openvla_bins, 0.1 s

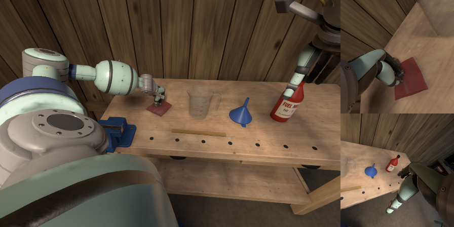R 298 -67 346, 1 74 68, 76 -44 47, 96, tips 15 -12 123, 21 106 124, 4 106 125, -13 107 122. L -67 -62 824, -13 63 76, -43 66 -62, 14, tips 14 -30 125, 24 -60 125, 6 -56 125, -10 -43 55. Camera 554, -1 -74 -68

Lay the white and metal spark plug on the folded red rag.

128 128 128 128 128 128 255 128 128 128 128 128 128 128 128 128 128 128 128 128 131 131 128 128 128 0 128 130 129 129 127 128 128 127 128 128 128 128
